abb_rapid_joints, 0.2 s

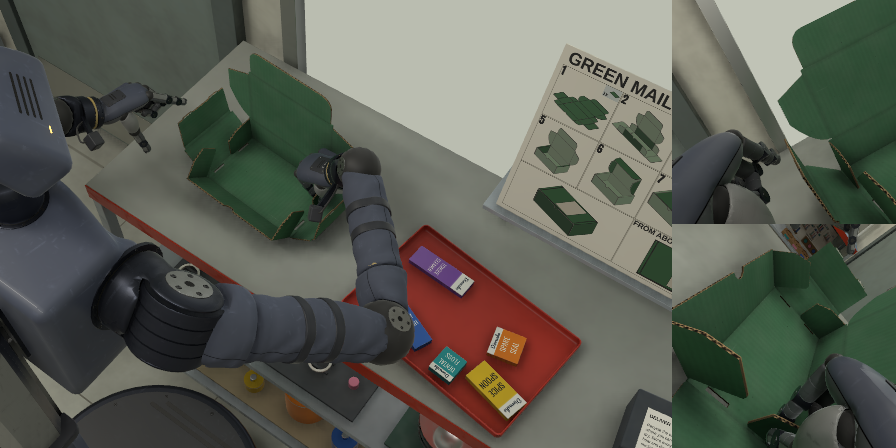R joints 48 35 -61 88 79 -57 -53, 543 -91 36, 19 0 -98, 5 100 1, 0, tips 16 39 124, 17 50 125, 6 45 63, -10 43 55, -22 42 50. L joints -5 64 -25 128 0 -29 71, 468 225 103, 42 -32 -85, -87 12 -48, 69, tips 15 11 123, 15 -103 125, 6 -44 74, -9 -40 66, -22 -39 60. Torso joints 735. Base. Camera -230 -676 1370, 46 32 -83, 58 -81 1
T_ROB_R: MoveAbsJ [48.4,35.1,-61.1,88.0,78.8,-57.4,-53.1], vmax, fine, tool0;
T_ROB_R: g_MoveTo 0.0;
T_ROB_R: Set_thumb [15.9,39.1,123.5];
T_ROB_R: Set_index [16.8,50.2,125.1];
T_ROB_R: Set_middle [6.3,44.9,62.9];
T_ROB_R: Set_ring [-9.8,42.9,55.5];
T_ROB_R: Set_little [-21.6,42.0,50.2];
T_ROB_L: MoveAbsJ [-5.5,63.7,-25.5,127.6,-0.1,-28.8,70.7], vmax, fine, tool0;
T_ROB_L: g_MoveTo 69.3;
T_ROB_L: Set_thumb [14.5,10.8,123.4];
T_ROB_L: Set_index [15.1,-103.2,124.6];
T_ROB_L: Set_middle [6.2,-43.8,74.2];
T_ROB_L: Set_ring [-9.5,-40.2,65.8];
T_ROB_L: Set_little [-21.6,-39.4,59.6];
Set_torso [734.5];
Set_base [0.0,0.0,0.0];

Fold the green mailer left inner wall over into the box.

T_ROB_R: MoveAbsJ [48.2,34.1,-61.3,84.9,80.8,-58.4,-54.8], vmax, fine, tool0;
T_ROB_R: Set_thumb [20.4,70.2,107.5];
T_ROB_R: Set_index [23.6,17.9,105.6];
T_ROB_R: Set_middle [6.3,44.9,62.8];
T_ROB_R: Set_ring [-9.9,43.1,55.2];
T_ROB_R: Set_little [-21.5,42.0,50.5];
T_ROB_L: MoveAbsJ [6.5,61.6,-36.7,121.9,11.1,-33.9,64.3], vmax, fine, tool0;
T_ROB_L: g_MoveTo 69.7;
T_ROB_L: Set_thumb [14.5,10.9,123.6];
T_ROB_L: Set_index [15.2,-104.5,124.4];
T_ROB_L: Set_middle [6.3,-43.9,73.7];
T_ROB_L: Set_little [-21.4,-38.8,59.0];
